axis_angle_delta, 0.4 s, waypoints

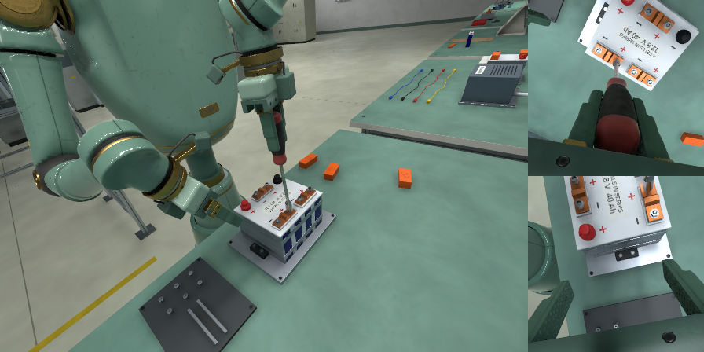R 346 -170 200, 1 50 -86, 100 -1 0, 94. L 405 -38 304, 8 0 -100, -31 95 -3, 29. Base. Camera 680 -335 504, -61 55 -57, 73 66 -15

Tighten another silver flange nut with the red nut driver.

right position: 0.0 0.0 0.0
left position: -0.1 -0.3 -0.2; rotation: 0.08 -0.01 -1.00 51.9; gripper: 2.0
